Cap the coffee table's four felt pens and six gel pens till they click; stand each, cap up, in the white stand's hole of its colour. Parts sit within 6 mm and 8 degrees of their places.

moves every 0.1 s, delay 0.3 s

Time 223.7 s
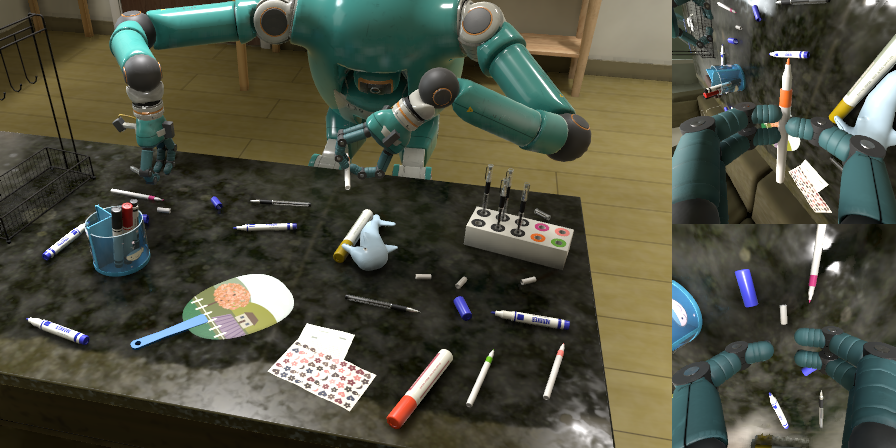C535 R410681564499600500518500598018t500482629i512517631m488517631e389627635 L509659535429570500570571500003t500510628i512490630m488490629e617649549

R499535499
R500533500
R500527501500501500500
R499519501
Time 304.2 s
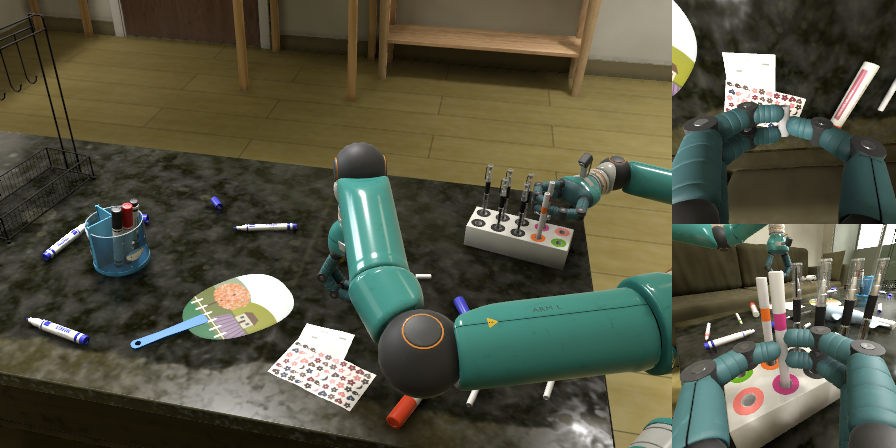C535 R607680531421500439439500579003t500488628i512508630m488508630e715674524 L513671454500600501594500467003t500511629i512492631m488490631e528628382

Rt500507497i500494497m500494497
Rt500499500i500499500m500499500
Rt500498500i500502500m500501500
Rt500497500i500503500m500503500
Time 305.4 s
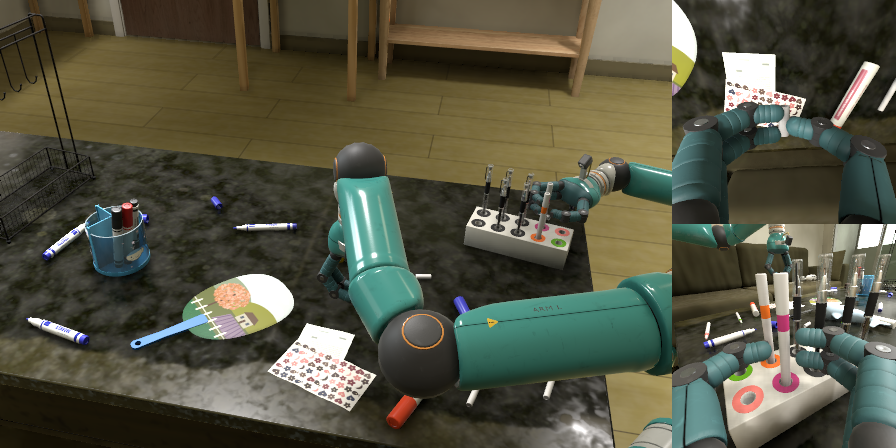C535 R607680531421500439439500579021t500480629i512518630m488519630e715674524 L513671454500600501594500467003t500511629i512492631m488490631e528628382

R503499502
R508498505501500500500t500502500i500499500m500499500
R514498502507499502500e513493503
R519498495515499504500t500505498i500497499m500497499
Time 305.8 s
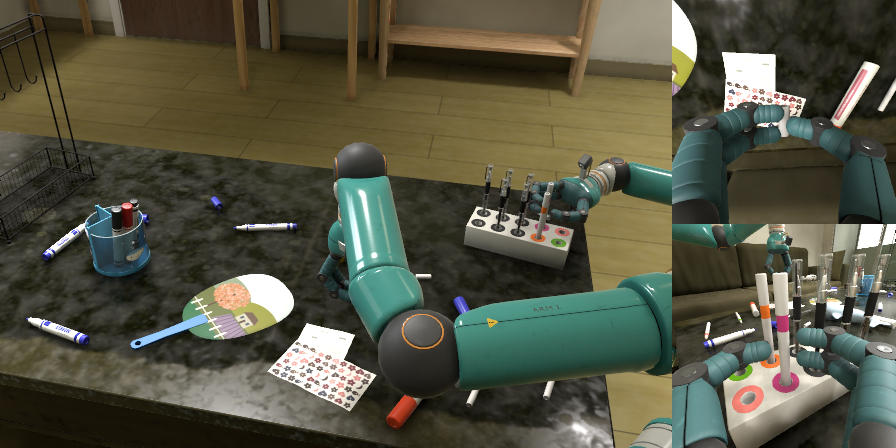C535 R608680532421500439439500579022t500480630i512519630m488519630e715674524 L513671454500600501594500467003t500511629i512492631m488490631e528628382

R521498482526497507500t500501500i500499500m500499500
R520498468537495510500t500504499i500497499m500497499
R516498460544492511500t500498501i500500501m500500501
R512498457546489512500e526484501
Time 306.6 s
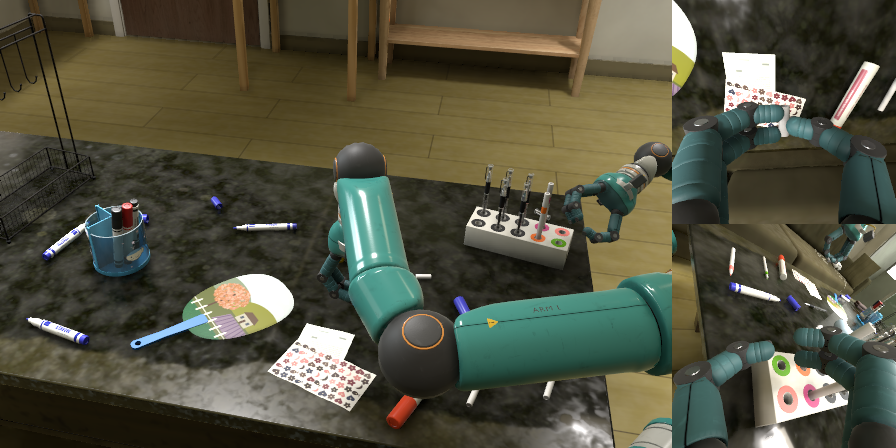C535 R620680511427537443438429534018t500482629i512517631m488517631e734665524 L513671454500600501594500467003t500511629i512492631m488490631e528628382

R468502462541474508500
R466502462540471507500
R466502464537469505500
R468502465536467503500
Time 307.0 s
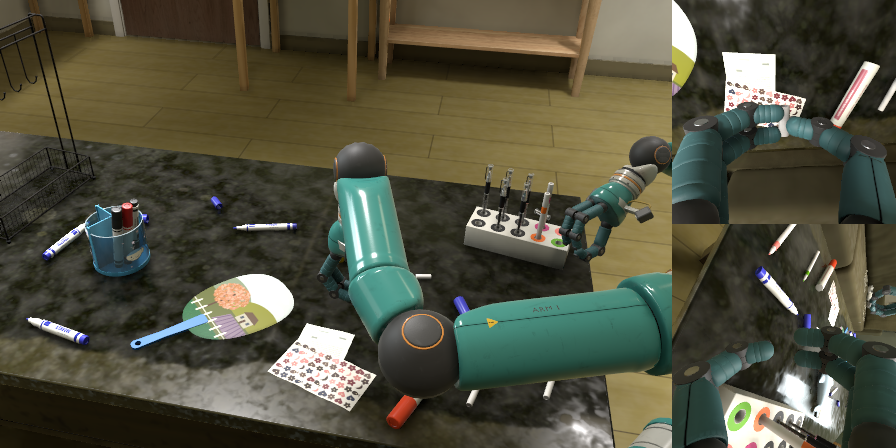C535 R609681494439562451449422464018t500482630i512517631m488517631e716662532 L513671454500600500594500467003t500511629i512492631m488490631e528628382

R468503464534465502500
R468503462531463500500
R467503460529461498500
R466502459527460497500
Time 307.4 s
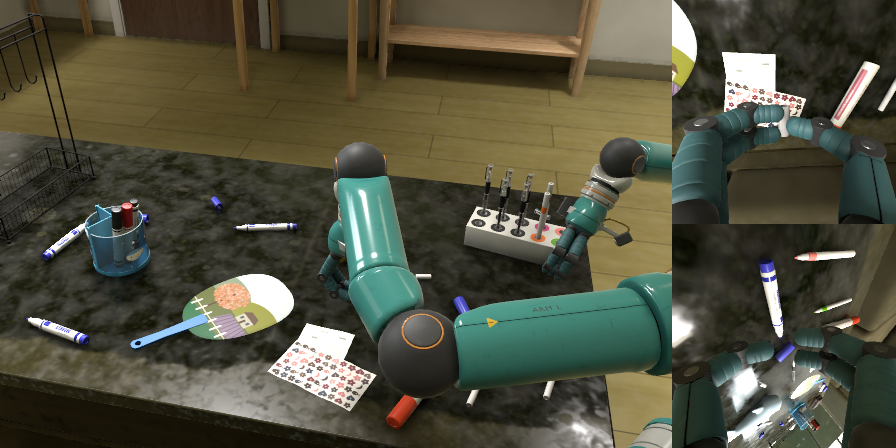C535 R595683479456582464485454412018t500482630i512517631m488517631e683657535 L513671454500600500594500467003t500511629i512492631m488490631e528628382

R466502460524458495500
R466502462522457493500
R468502464519458492500
R471502465516460491500
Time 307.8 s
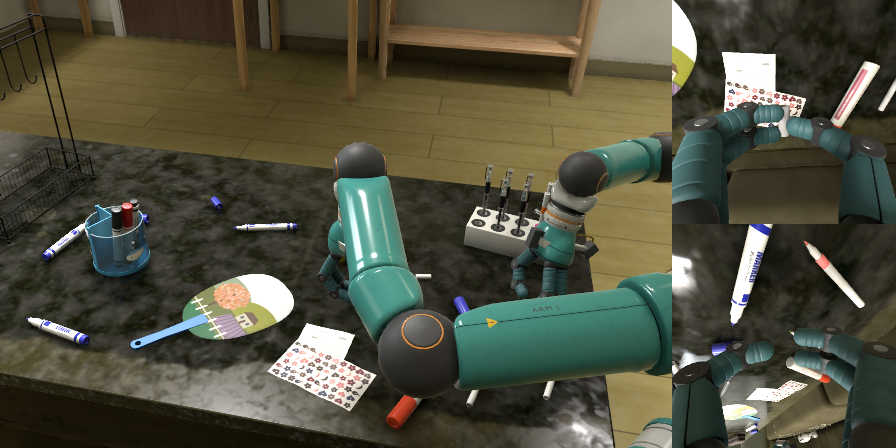C535 R580684462477595481541491409018t500482630i512517631m488517631e648644523 L513671454500600500594500467003t500511629i512492631m488490631e528628382

R477502471512467492500
R484502481507478495500
R491502490503488497500
hold
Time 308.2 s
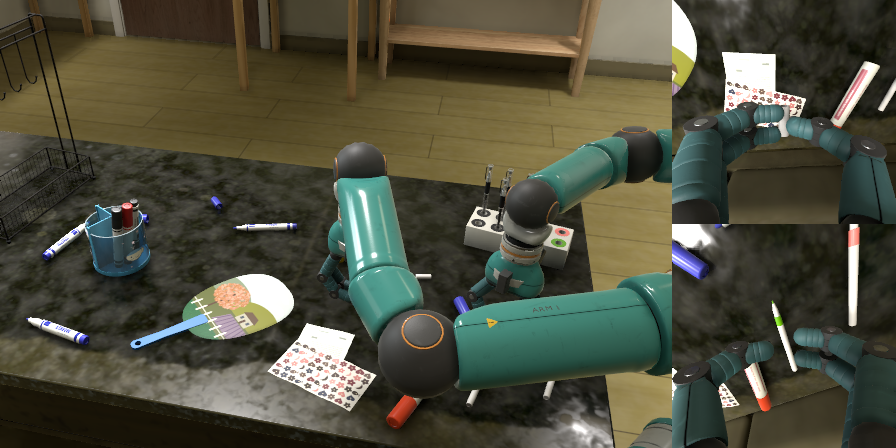C535 R569685448497600497584501445018t500482630i512517631m488517631e627632499 L513671454500600500594500467003t500511629i512492631m488490631e528628382

hold
hold
R500500500500500501500
R500501500
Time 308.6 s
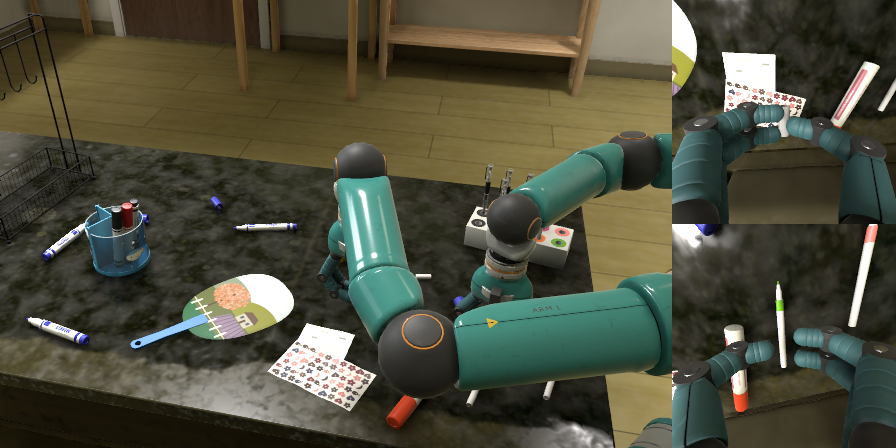C535 R567686446501600500589499455018t500482630i512517631m488517631e624631493 L513671454500600501594500466003t500511629i512492631m488490631e528628382

R500506501
R500512502
R500519502
R500525503
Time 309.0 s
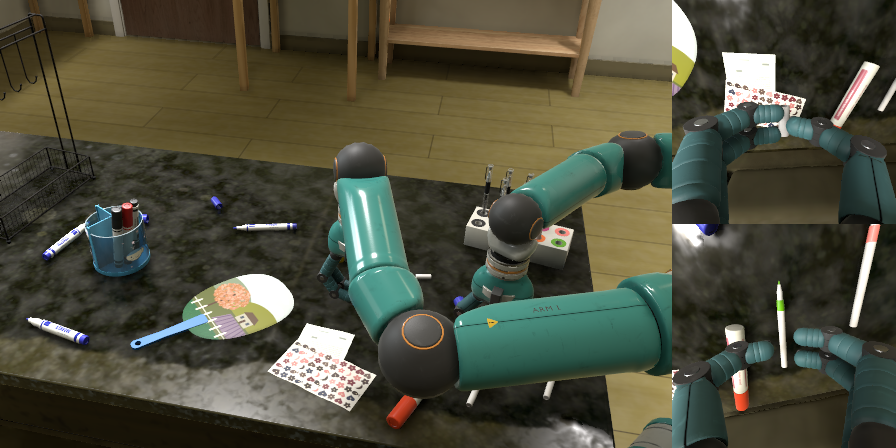C535 R566687446500600500589500455018t500482630i512517631m488517631e624631493 L513671454500600501594500467003t500511629i512492631m488490631e528628382

R499527503
R499526502
R499521501 Lt500483484i500504502m500516487
R500515500
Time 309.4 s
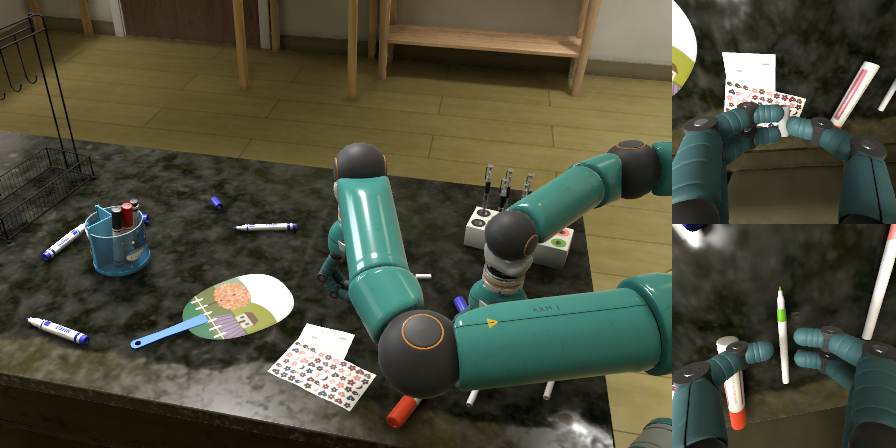C535 R566697447500600500589500455018t500482630i512517631m488517631e625636493 L513671454500600501594500467003t500511629i512492631m488490631e528628382

R500510500
R500507500t500506500i500495500m500495500
R500505500
R499506500m500495500
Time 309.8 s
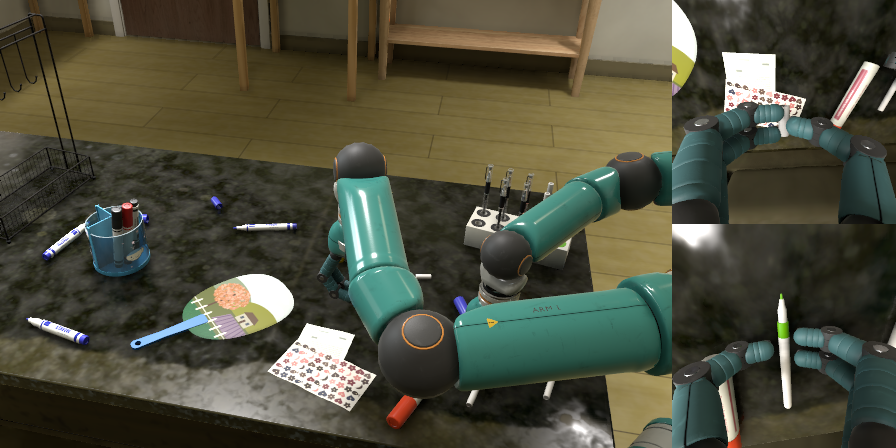C535 R566704447500600500589500455018t500482629i512517631m488517631e626640492 L513671454500600501594500467003t500511629i512492631m488490631e528628382

Rt500503500i500495500m500495500
hold
Rt500498501i500501501m500500501
Rt500504497i500497498m500496498
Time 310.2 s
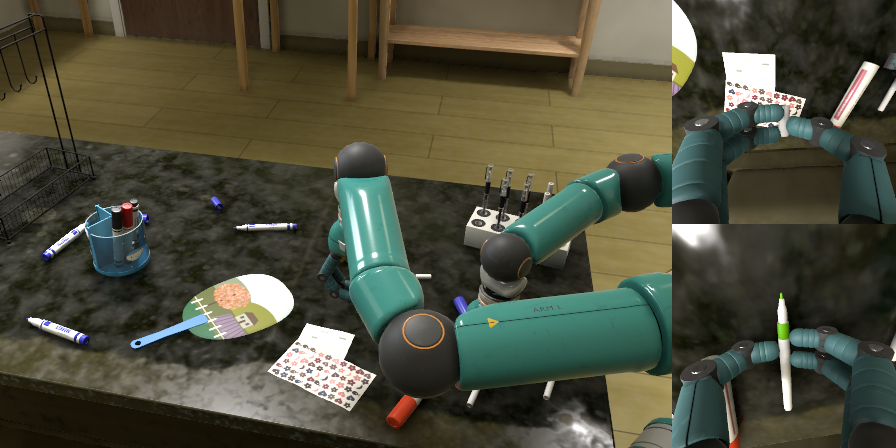C535 R566704447500600500589500455008t500488629i512512630m488512630e626640492 L513670454500600501594500467003t500511629i512492631m488490631e528628382

Rt500510493i500492495m500492495
Rt500514491i500489494m500488494
Rt500512492m500489495
R500501501t500512493i500489496
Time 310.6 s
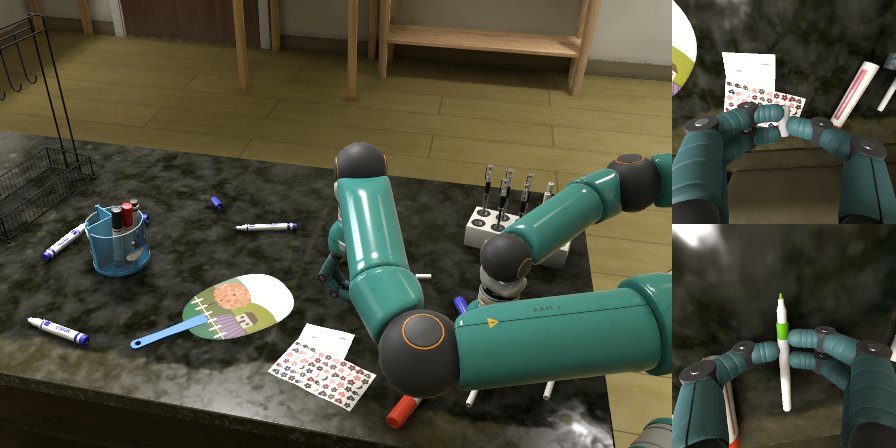C535 R566704447500600500589500455005t500489627i512511628m488511629e626641492 L513671454500600501594500467003t500511629i512492631m488490631e528628382

R500498501t500510495i500491497m500491497
R500490500t500508496i500492497m500492497
R501481501500501500500 L502500501
R503473506499506502500t500510495i500491496m500491496e502486515 L509498503501497498500
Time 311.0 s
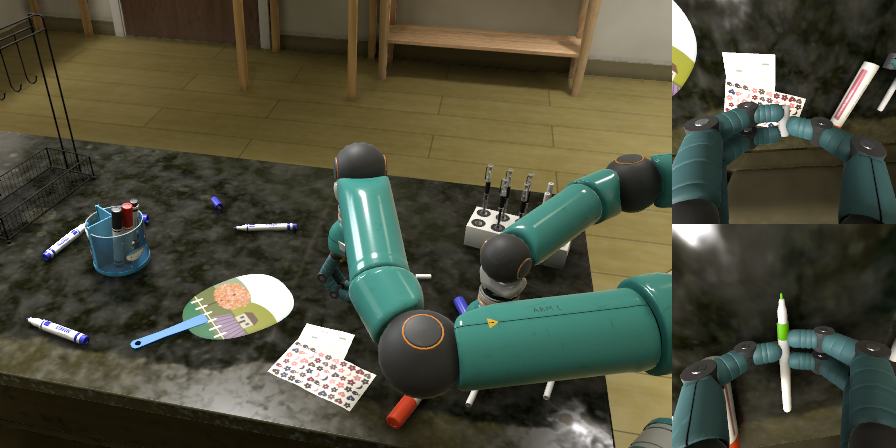C535 R566704447500600500589500455004t500490627i512510629m488510629e626640492 L513671454500600501594500467003t500511629i512492631m488490631e528628382

R506470514496513504500e508487528 L519498506503494496500
R511471524493523505500 L533496510504490494500
R516473533489531507500 L546495514505487491500
R519474540486538507500t500511494i500490495m500490495 L554494518506484488500
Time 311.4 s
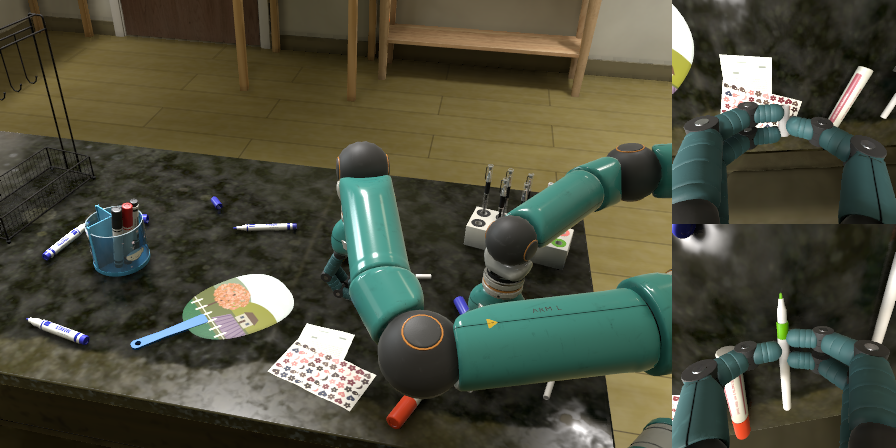C535 R567694450496600498584502446003t500490628i512510630m488510630e627636498 L517670455503600503596498471003t500511629i512492631m488490631e528628382

R521475545483542507500 L559495520506482487500
R520476544481542505500 L562494520506482486500i500505500
R520476543479540503500 L563493519505483485500
R520476543476539502500t500511492m500490494 L562493519504483484500
